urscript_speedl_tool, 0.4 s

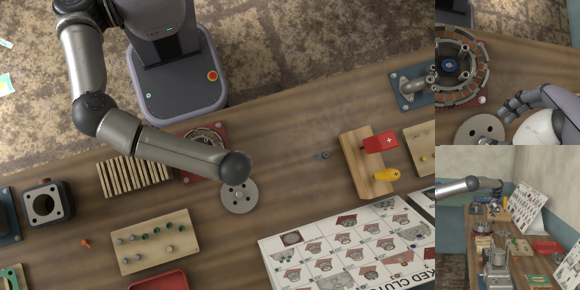R 34 985 39, -22 87 -44, 52 48 70, 30, tips 13 18 104, 20 61 106, 5 61 105, -8 34 55. Base. Camera 1122, 0 99 11, 100 0 0

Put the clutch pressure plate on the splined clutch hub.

speedl(in_tool([-0.041, -0.009, 0.059, -0.45, 0.23, 0.49]), a=5)
rq_move(160)
set_thumb([0.000, 0.000, 0.000])
set_index([0.000, 0.000, 0.000])
set_middle([0.000, 0.000, 0.000])
set_ring([0.000, 0.000, 0.000])
set_base([0.000, 0.000, 0.000])
